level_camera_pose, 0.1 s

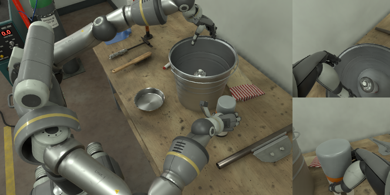R 217 744 560, 6 64 76, 100 0 -9, 59, tips 13 4 105, 18 76 105, 3 76 105, -11 74 102, -23 68 93. L 167 561 798, -6 100 -3, -90 -7 -42, 81, tips 13 10 103, 18 -89 104, 3 -90 105, -10 -90 102, -24 -88 86. Camera 886, -8 74 67, 99 11 0
R554686390506564576600500491059t500500500i500500500m500500500r500500500l500500500 L542640450494600497410493458081t500500500i500500500m500500500r500500500l500500500

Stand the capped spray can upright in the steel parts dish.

R554682390506564576600500491044t503539491i499477498m501488498r500495500l500503498 Lt500501500m499500500
